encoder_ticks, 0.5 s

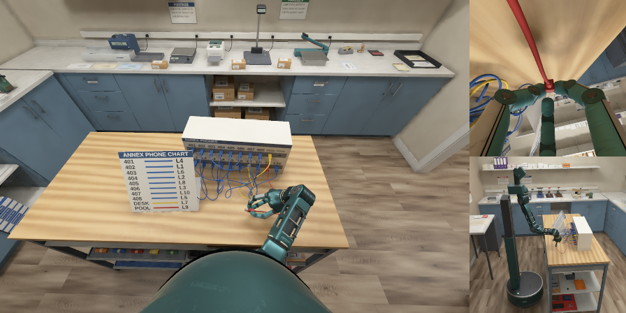R joints 35 17 84 30 -90 -155, 443 -78 65, -3 78 -62, -68 44 58, 13, tips 0 -10 153, 14 8 154, -15 8 153. Torso joints 820. Base. Head 0 50. Camera 107 0 810, 64 0 -77, 0 -100 0
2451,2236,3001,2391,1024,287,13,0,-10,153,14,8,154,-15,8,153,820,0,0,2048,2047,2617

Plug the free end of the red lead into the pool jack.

2486,2280,2949,2427,998,425,0,0,3,145,-2,-2,144,-14,9,153,820,0,0,2048,2047,2617
